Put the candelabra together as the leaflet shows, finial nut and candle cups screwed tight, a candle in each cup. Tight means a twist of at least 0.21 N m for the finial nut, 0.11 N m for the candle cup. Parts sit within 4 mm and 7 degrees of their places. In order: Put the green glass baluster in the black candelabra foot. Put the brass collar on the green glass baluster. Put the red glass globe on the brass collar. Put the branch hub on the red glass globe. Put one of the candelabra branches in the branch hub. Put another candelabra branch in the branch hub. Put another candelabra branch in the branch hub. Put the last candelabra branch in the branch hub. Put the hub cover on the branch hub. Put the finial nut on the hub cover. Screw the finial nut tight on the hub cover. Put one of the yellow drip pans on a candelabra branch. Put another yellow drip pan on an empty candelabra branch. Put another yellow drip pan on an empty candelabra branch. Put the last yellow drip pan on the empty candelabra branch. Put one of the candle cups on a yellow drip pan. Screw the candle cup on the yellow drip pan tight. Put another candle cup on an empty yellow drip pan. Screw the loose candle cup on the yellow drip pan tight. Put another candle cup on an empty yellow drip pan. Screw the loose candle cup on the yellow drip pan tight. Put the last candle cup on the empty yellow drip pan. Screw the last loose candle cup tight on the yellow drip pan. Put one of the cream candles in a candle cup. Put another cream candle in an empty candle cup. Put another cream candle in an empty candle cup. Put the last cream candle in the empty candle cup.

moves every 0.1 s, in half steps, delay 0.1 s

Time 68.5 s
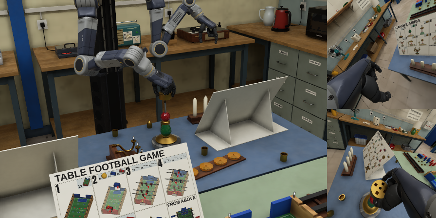C522 R498637628504594535599501487033t515514624i515580626m506545563r490542556l478541551e410610655 L560607751500600500404500530043t515493624i515413626m506456574r490460566l479461560e490614744

hold
hold
hold
R497498499
hold
hold
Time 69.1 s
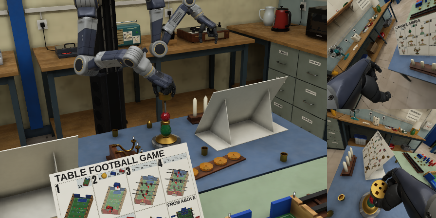C522 R498637627504594534599500487033t515514624i515580626m506545563r490542556l478541551e410610655 L560607751500600500404500530043t515493624i515413626m506456574r490460566l479461560e490614744

hold
R497498503
R497502503500502500500
R497506503
R499508503
R499508503
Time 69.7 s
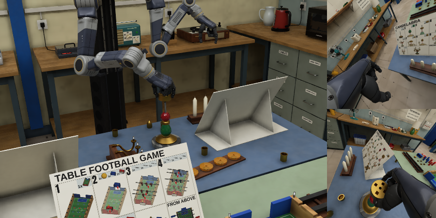C522 R497638628505594534599500486033t515514624i515580626m506545563r490542556l478541551e409610656 L559607751500600500404500530043t515493624i515413626m506456574r490460566l479461560e490614744

R499508503t503526495r500501500
R499508503
R499504503
hold
hold
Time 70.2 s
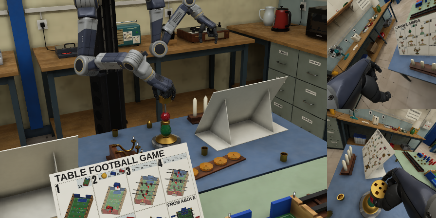C522 R498641628505594534599500486033t515514624i515580626m506545563r490543556l478541551e409611657 L559607751500600500404500530043t515493624i515413626m506456574r490460566l479461560e490614744

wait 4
R499518503
R499540503
R499546503
R499540503
R497532503499500498500
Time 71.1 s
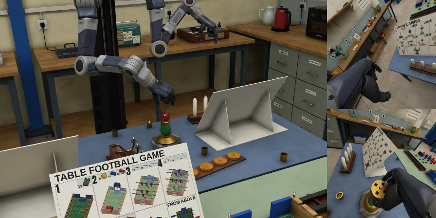C522 R498647628504594534599500486033t515514624i515580626m506545563r490543556l478541551e410611659 L559607751500600500404500530043t515493624i515413626m506456574r490460566l479461560e490614744

R497524503
R499512503
hold
R499496503
hold
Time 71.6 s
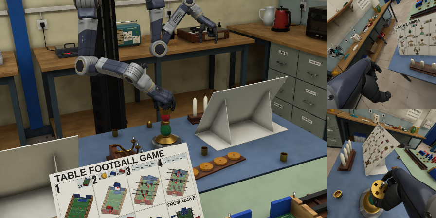C522 R497654628505594534599500486033t515514624i515580626m506545563r490543556l478541551e410612661 L559607751500600500404500530043t515493624i515413626m506456574r490460566l479461560e490614744

R499498503t503520497i502481497
Rt501507500i500493500
Rt500499500i500501500
Rt500498500i500502500
Rt500497500i500503500
Rt500496500i500504500
Rt500488500i500511500m500499505r500499502l500500503
Ri500509500m500498507r500498506l500499503
Rt500493500m500498507r500499504l501498506
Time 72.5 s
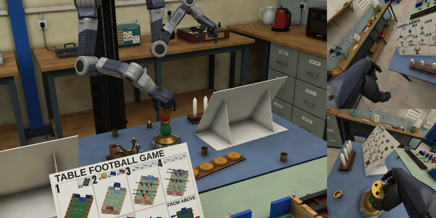C522 R498654628505594534599500486048t515504625i515591626m506544566r490542557l478541552e410612661 L559607751500600500404500530043t515493624i515413626m506456574r490460566l479461560e490614744

Rm500500506l500499504
R499496503m500501504r500500502
R499482503m500501503l500500502
R498468501r500500502
R500462496r500500502
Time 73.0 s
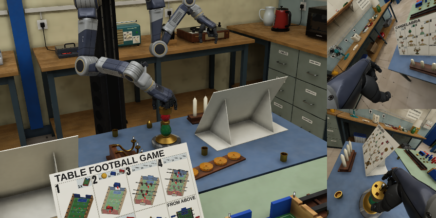C522 R498652628505594534599500486054t515500625i515593626m506543574r490541562l478540558e410612661 L559607751500600500404500530043t515493624i515413626m506456574r490460566l479461560e490614744

R502466493r500500502l501500501
R506476489r500500502
R507488484500498500500
R504494488r500499501l500499501
Rr500499501
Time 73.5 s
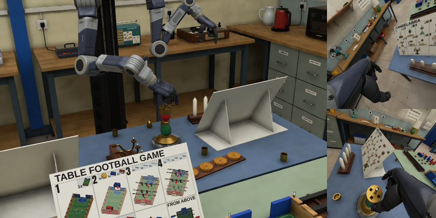C522 R499645625505594534599500486054t515500625i515593626m506544574r490541565l479540559e411610656 L559607751500600500404500530043t515493624i515413626m506456574r490460566l479461560e490614744

hold
hold
Ri501501500m500500501
Rt500498500i503504500m499501512
Rt500493500i506508500m499510532
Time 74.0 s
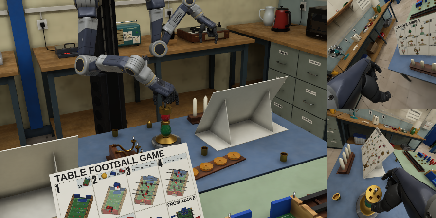C522 R499645625505594534599500487054t515500625i515594626m506543575r490540566l478539560e411610655 L559607751500600500404500530043t515493624i515413626m506456574r490460566l479461560e490614744

Rt500490499i506508500m499538546
Rt500491498i506508498m501559536
Rm501544517
Ri502504499m501525502
Rm500511500
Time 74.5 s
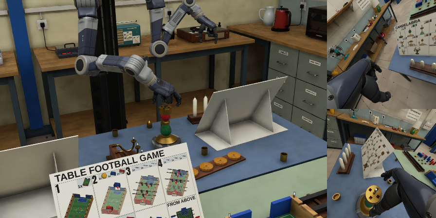C522 R499645625505594534599500487095t515489623i523602625m506596626r490540566l478539560e411610655 L559607751500600500404500530043t515493624i515413626m506456574r490460566l479461560e490614744

Rm500507500
hold
R498498501t500506502i500498501m500498500
R505492479496496501500t500510502i500490501m500489500
R513484450494492500500i500489501m500489500
R507480424489486500500i500496500m500496500
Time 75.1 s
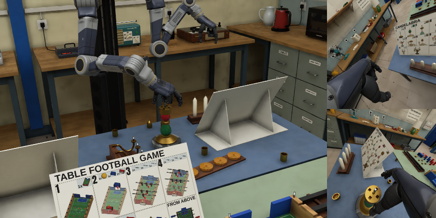C522 R500645623504594533599500488094t515493624i524602626m506602626r490540566l478539560e411609653 L559607752500600500404500530043t515493624i515413626m506456574r490460566l479461560e490614744

R492478409486480501500t500502500i500497500m500496500e515454423
R468486412483476500500t500502500i500498500e503458437
R444498423480474499500e491470461
R425516445480472497500t500503500i500499500e477488485
R413530465480472497500t500499500
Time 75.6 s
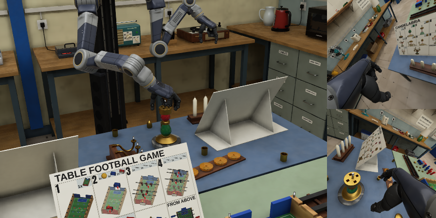C522 R495642600499598520600500507079t515499625i524593626m506593626r490540566l478539560e413599637 L560607751500600500404500530043t515493624i515413626m506456574r490460566l479461560e490614744

R412548489481476496500t500502500i500499500m500498500
R417558507484478498500t500510500i500494500m500494499r500500498l501501498
R427562522489482498500t501519500i500491500m500490499r500500497l501501497
R437560531491486499500t500497499i500502500m500503500r500500501l501500500
R451552534493490498500l500500502
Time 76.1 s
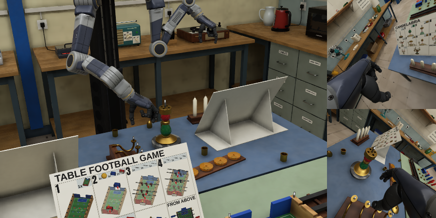C522 R472655596499600504596500529063t515510625i523588626m506587625r490540564l479539558e404604645 L559607751500600500404500530043t515493624i515413626m506456574r490460566l479461560e490614744

R462544534496494500500r500500502l500500502
R470536529498496501500
R479528523498498501500
R488516513
R496504506
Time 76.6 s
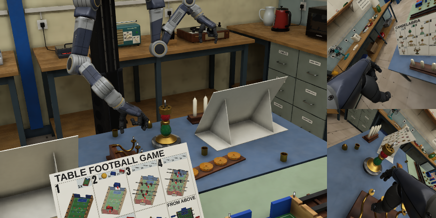C522 R462667604500600500594500534078t515500624i524593626m506593625r490540566l479539560e401610657 L559607751500600500404500530043t515493624i515413626m506456574r490460566l479461560e490614744

hold
hold
R501518502501498497500t500508500i500495500m500493500
R500538500502498495500t500513500i500490500m500488500
R500544500502500495500t500513500i500490500m500488500
R500540500t500510500i500490500m500489500
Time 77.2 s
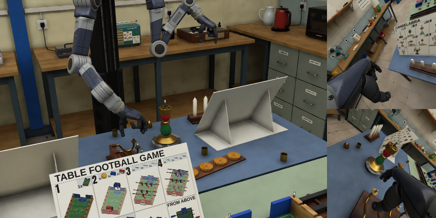C522 R462672605501600501594498535066t515507624i523588626m506587625r490540566l479539560e401610657 L559607751500600500404500530043t515493624i515413626m506456574r490460566l479461560e490614744

R501534502501500497500t500503500i500496500m500495500
R501524502t500502500i500495500m500496500
R498512501499500498500i500498500
Rt500509499i500494499m500495499r500500498l500500498
Rt500502500i500498500m500498500r500501500l500500499
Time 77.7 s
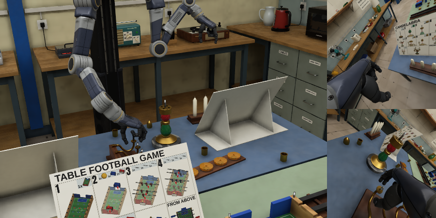C522 R462680604504600502593496535047t515516624i523578626m506576625r490540566l479539560e403609655 L559607751500600500404500530043t515493624i515413626m506456574r490460566l479461560e490614744

Rm500501500r500500501l500500501
Rt500501500i500497500m500497500r500500501l500500501
R501498502t500504500i500494500m500495500
Ri500494500
Rt500504500i500495500m500495500
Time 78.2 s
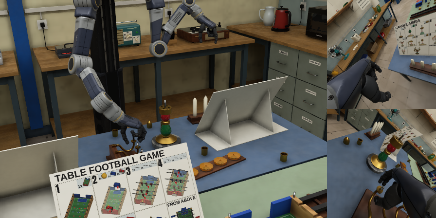C522 R462680604504600502594496535037t515520624i523572625m506572625r490540566l478539560e403609655 L559607751500600500404500530043t515493624i515413626m506456574r490460566l479461560e490614744

Rt500503500i500494500m500495500
Rt500503500i500494500m500495500
R498498501t500503500i500494500m500495500
Rt500504500i500494500m500495500
Ri500494500m500495500
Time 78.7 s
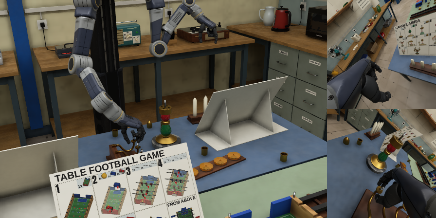C522 R463680604504600502594496535023t515525624i524564626m506564625r490540566l478539560e403609655 L559607751500600500404500530043t515493624i515413626m506456574r490460566l479461560e490614744

Rt499504500i500499499m500495500
Rt499500500i500498499m500499500
Rt501509498i499492498m500496498r500500499l501500499
Rt502517495i498488497m500492496r500500497l501500497
Rt502518494i498488496m500491495
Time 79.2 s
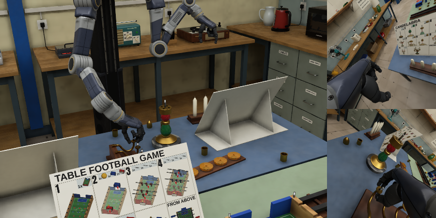C522 R463680604504600502594496535019t515528624i524562626m506561626r490540566l478539560e403609655 L560607751500600500404500530043t515493624i515413626m506456574r490460566l479461560e490614744

Rt502519493i498487495m500490495r500500497l501500497
Rt502520493i497487495r500500497l501500498
Rt502523492i497486495m499489495r500500497l500500498
Rt503524492i497485495r500500497l500500498
Rr500500497l500500498
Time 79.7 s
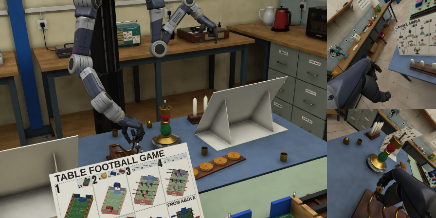C522 R463680604504600502594496535016t515530624i524560626m506560625r490540561l479539555e403609655 L560607751500600500404500530043t515493624i515413626m506456574r490460566l479461560e490614744

Rt502516495i497489496m500492497l500501498
Rm500493497r500501498l500501498
R499498503
R499496503497500503500i497488496r500501498l500501499
R499494503496500506500e493498498
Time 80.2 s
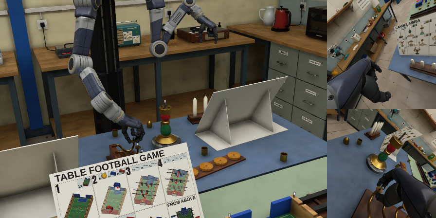C522 R463680604504600502594496535016t515530624i524561626m505560625r490541558l479540552e403609655 L559607751500600500404500530043t515493624i515413626m506456574r490460566l479461560e490614744

R498490501
R498486501i498488496r499502499l500501499
R499482503
R501476502
R501472502
